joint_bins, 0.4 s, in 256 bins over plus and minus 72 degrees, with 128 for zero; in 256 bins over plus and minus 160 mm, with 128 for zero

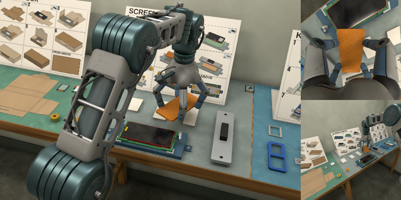R joints -7 3 36 74 0 70 -31, 689 46 82, 0 0 -100, 83 56 0, 95, tips 0 -56 157, 56 0 157, 0 58 157, -57 0 157. Torso joints 504. Camera 21 -275 647, 67 43 -60, 55 -83 2

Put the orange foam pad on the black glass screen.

124 131 120 139 128 125 145 127 128 128 128 129 128 128 128 128 128 128 128 128 128
